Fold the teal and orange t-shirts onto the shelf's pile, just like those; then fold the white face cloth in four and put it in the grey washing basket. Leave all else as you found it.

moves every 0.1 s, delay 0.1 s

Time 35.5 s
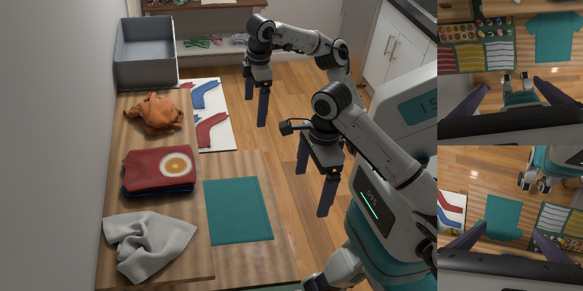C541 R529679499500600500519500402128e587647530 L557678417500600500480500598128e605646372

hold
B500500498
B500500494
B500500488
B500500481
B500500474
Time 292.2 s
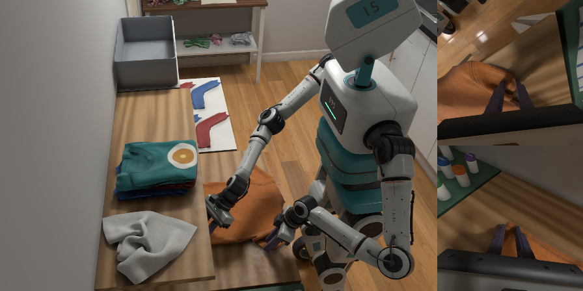C541 R478806471442572461445500583027e551733559 L544807468463592511472500404029e622740407

R500500500498491501500
R501500500499492501500
R501500499499494501500
R500500499499496501500
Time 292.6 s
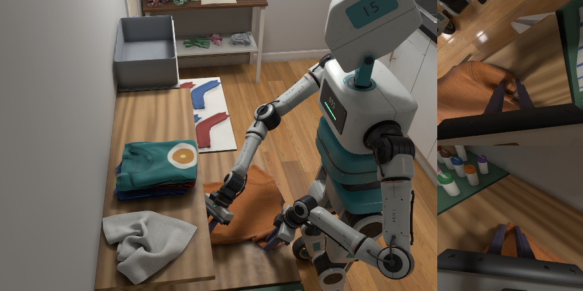C541 R478806471446570453435501576027e549732564 L544807468463592511472500404029e622740407

hold
R500500500500499500500
hold
hold
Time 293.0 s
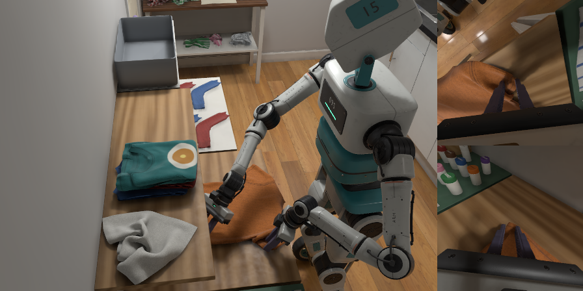C541 R478806471446569452434501575027e548732565 L544807468463592511472500404029e622740407

hold
R500502499 L500502500
R500503499
R500504500 L500503500
hold
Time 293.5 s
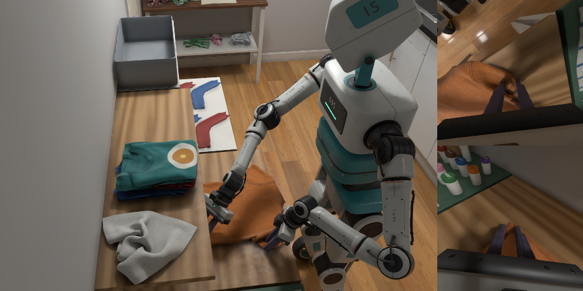C541 R478806470446569452434501575027e549732564 L544807468463592511472500404029e622740408

hold
R500505500
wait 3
R500505501500500499495 L500504500500500499495
hold
L500503500
hold
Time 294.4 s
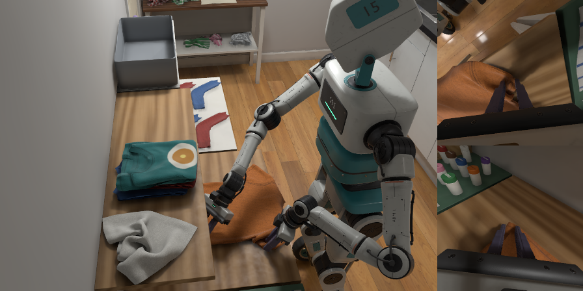C541 R477806470446569451433501575022e549733564 L544807468463592510472499404024e622740408

R501504501501500499495 L500503500501500500495
R500504501 L500503501
R499505502500500499496 L501504501500500500495
L501504502
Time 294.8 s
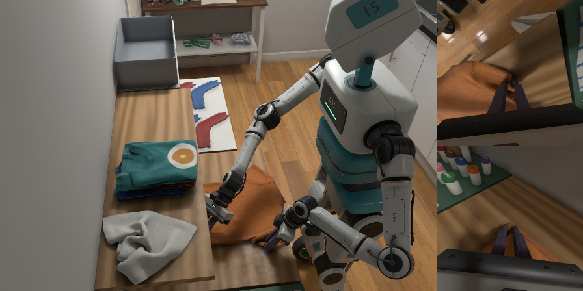C541 R477806470446569452433500575014e549732564 L544807469463592511472500404015e622740408

R499504503500500499496 L502503503500500499495
R498505503 L502503503
R498505503501501499497 L501504503500500499497
R498505504 L501504503
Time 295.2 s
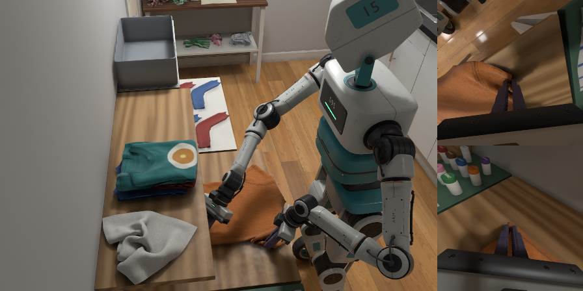C541 R477806471446569451433501574005e548732564 L544807469463592510472499404007e622741408

R498504504 L501503503
R498505504501500500500 L501503504
R498505504 L501503504
R498505505 L501503503
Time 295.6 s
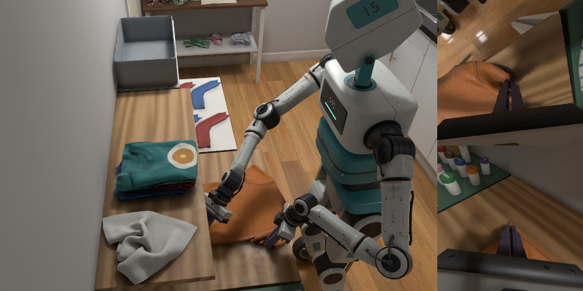C541 R477806471446569451433501574005e548733565 L545807470463592510472499404007e622741409

R497505505 L501504503
hold
L501503501
L501503501
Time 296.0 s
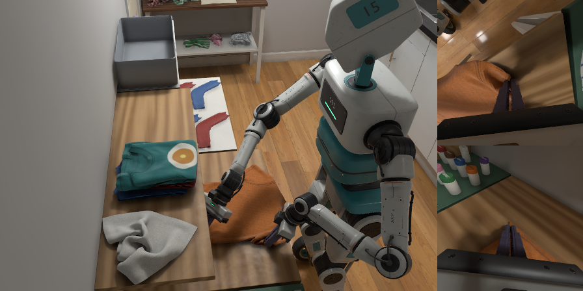C541 R476806472446569451433501574005e548732565 L545807471463592510472499404007e622742409

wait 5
L501502500
R498501504500501499500 L502498499500498499500
R499498504500502498500 L503492497500495499500
R499495503499503497500 L504486496500492499495
R499492501498503497500 L506483495499490498500
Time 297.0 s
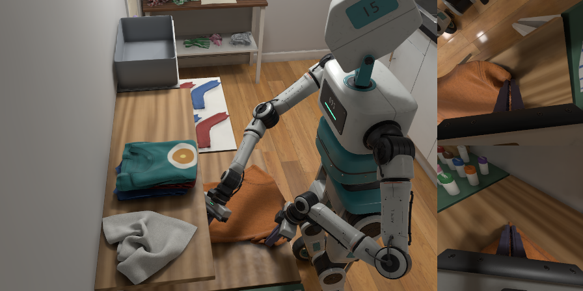C541 R476805473447570452435503576005e547732567 L546804470463593508477499403005e622742409

R499491502498503496500 L507483496498488498500
R499491503497503496500 L506482498498487498500
R499492505497503496500 L507481500498486497500
R499492505497504497500 L508482501498486497500
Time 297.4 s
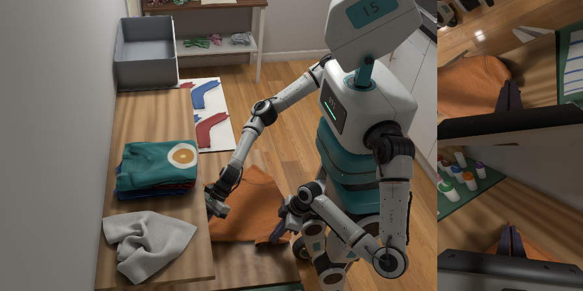C541 R476801474448571451439509578005e546731570 L549796469466594500495498400003e619745412

R498492504497504497500 L506483503498487498500e481508512
R498494505497503496500 L504484505498488497500e474504511
R498493506496503496500 L502485510498493497500e469502512
R498493507496504497500 L499486515498498497500e466500513
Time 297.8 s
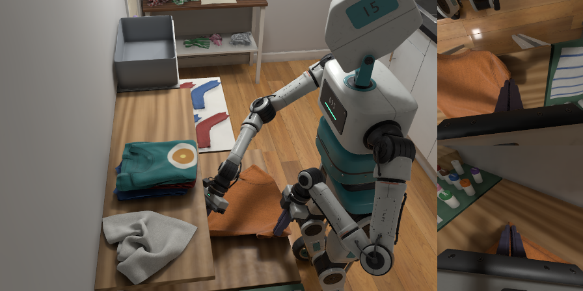C541 R475798477450571450444518581005e544730574 L552788471471595490514494401003e609747417

R498495508496504497500 L497488520498499497500e464499516
R499496508496503496500 L497490523498500497500e461495518
R499497508496503496500 L497492525498500497500e458486514
R498497509497504497500 L497493524499500497500e458480512
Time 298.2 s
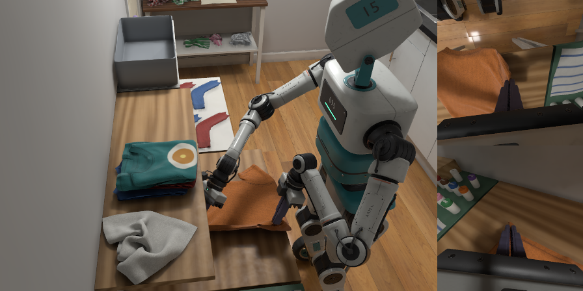C541 R474796480451571449449525583005e544731578 L551784480474596487515491401003e591744424

R498498509497504497500 L497495522499500498500e464481512
R499499508497503497500 L497497519499500498500e471485514
R499499506497502498500 L498498515499500498500e480490512
R500500503498501499500 L499499510e489494508
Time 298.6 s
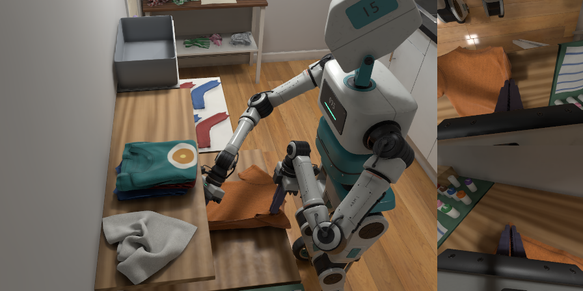C541 R474795484451570448455531584005e544732582 L549781489477596484515487402003e578737430

R500501502 L499500505e495497504
Le499499501
R500500500
hold
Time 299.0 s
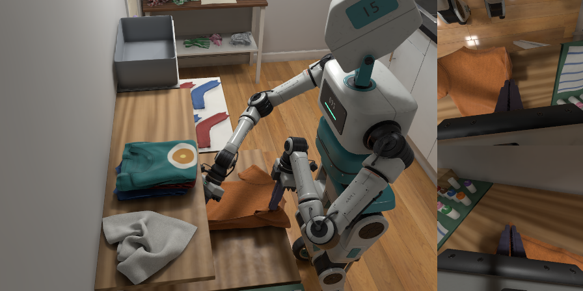C541 R474795484451570448456532584004e544732583 L549781491478596484514487402003e577736431

hold
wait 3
R499500499
hold
hold
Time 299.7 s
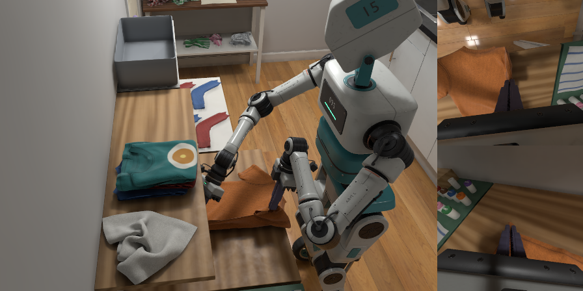C541 R474795484451570448456532584004e544732583 L549781491478596484514487402003e577737431

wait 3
R500500502499501499500 L499501504499499500500
R500500503498502499500 L498501508e491498510
R500501504497502498500 L497502513498500500500e487495513
R500501505496502498500 L497504518498501499500e484493518
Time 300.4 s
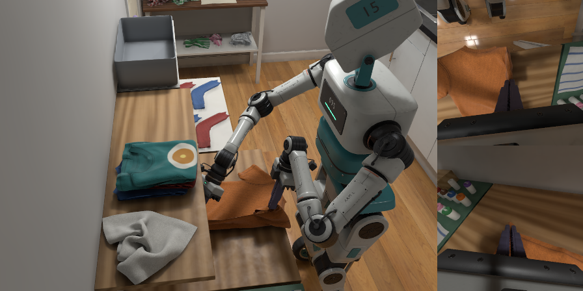C541 R474795485451569447458534584004e544732584 L548782493478596483515486402003e573736434

R500502506496503498500 L497506521498500499500e482491521
R500504507496504497500 L496506523498500500500e481490523
R499504507495504497500 L496509523498500500500e483491524
R499505507495504497500 L498512522498500499500e486492524
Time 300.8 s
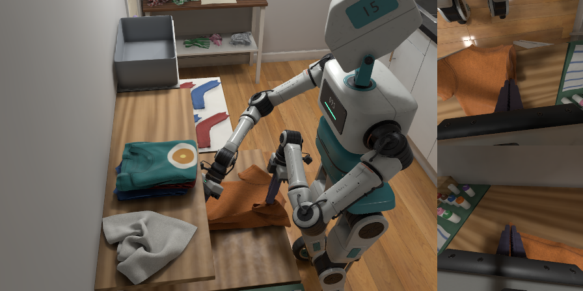C541 R474796488451568445464542583004e545735588 L547785504479595479515481403003e565732445

R499506508495504497500 L498515520498500500500e488492522
R500507507495503497500 L498517518498500500500e489492520
R499507506494504497500 L498519514498500500500e491492517
R499508505494504497500 L498520510498500499500e493493515
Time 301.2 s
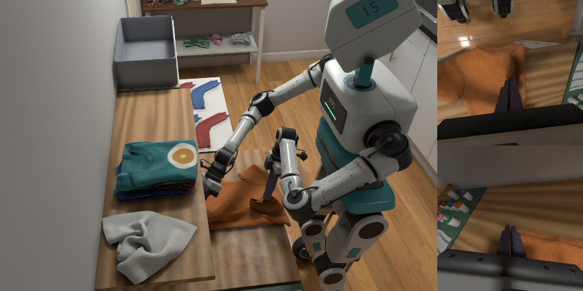C541 R473799491451565442471551581004e547738591 L546793512479594474515477404003e560728454

R499508504495504498500 L498520508498500499500e494493514
R500509503496504498500 L499520507e495494513
R500507501496503498500 L499516505499500500500e496495509
R500504500 L499510502e497496506
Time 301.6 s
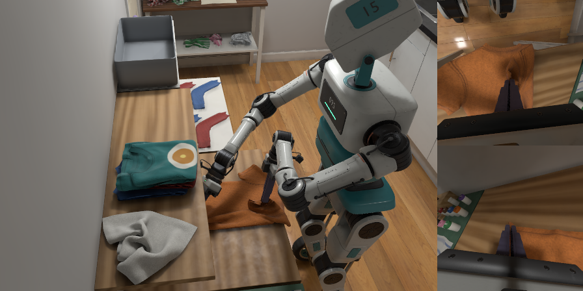C541 R473803492450563440477557579004e550741591 L545801515480594472515474405003e558726460

R500502500 L500505500
R500501500500500500500 L500501500
L500500500
hold
